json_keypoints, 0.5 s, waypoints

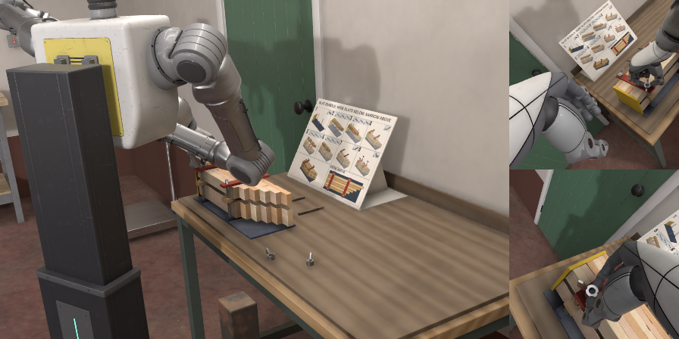R 490 130 144, -1 0 -100, 100 -2 -1, 4, tips 18 38 122, 18 67 123, 7 48 73, -11 45 65. L 522 339 314, -7 -7 -99, -66 75 0, 40, tips 14 -23 135, 24 -79 136, 6 -79 135, -11 -79 132. Base. Camera -937 -1058 716, 78 54 -31, 54 -84 -8
{"right": {"points": [491.8, 130.0, 263.8, 478.2, 130.0, 144.0, 502.0, 129.4, 143.6], "thumb": [17.5, 37.6, 122.2], "index": [18.3, 67.5, 123.1], "middle": [6.9, 47.8, 72.9], "ring": [-10.6, 44.8, 65.2]}, "left": {"points": [530.5, 347.4, 433.8, 501.9, 362.0, 314.4, 541.2, 316.8, 314.5], "thumb": [13.9, -22.5, 134.6], "index": [24.4, -78.7, 135.7], "middle": [6.4, -78.6, 135.4], "ring": [-11.5, -79.2, 131.6]}, "base": [0.0, 0.0, 0.000]}

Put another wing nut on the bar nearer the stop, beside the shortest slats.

{"right": {"points": [495.2, 131.5, 269.6, 480.8, 132.2, 149.7, 506.8, 131.8, 149.4], "thumb": [17.5, 35.4, 121.5], "index": [18.1, 68.6, 122.6], "middle": [6.9, 47.8, 73.1], "ring": [-10.6, 44.8, 65.4]}, "left": {"points": [530.4, 347.5, 433.8, 501.8, 362.2, 314.4, 541.4, 316.7, 314.5], "thumb": [13.6, -22.5, 134.3], "index": [24.4, -78.6, 136.1], "middle": [6.3, -78.1, 135.4]}}
